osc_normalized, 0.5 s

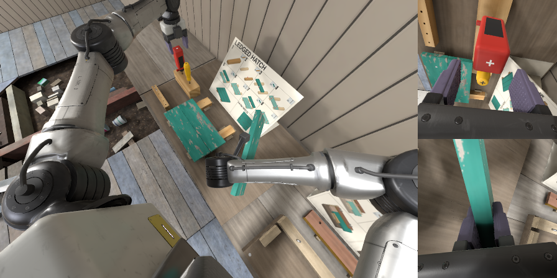R 367 13 209, 58 -26 -77, 23 -86 46, 18. L 600 580 265, -4 -10 -99, 96 -27 -2, 68. Base. Head 41 68. Camera 203 38 712, 28 25 -93, 66 -75 0

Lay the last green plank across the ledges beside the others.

[0.193, 0.268, 0.023, -0.347, -0.198, 0.419, 0.79, -0.149, -0.699, 0.014, 0.093, 0.139, -0.009, -1.00, 0.000, 0.000, 0.000, 0.000, 0.000]
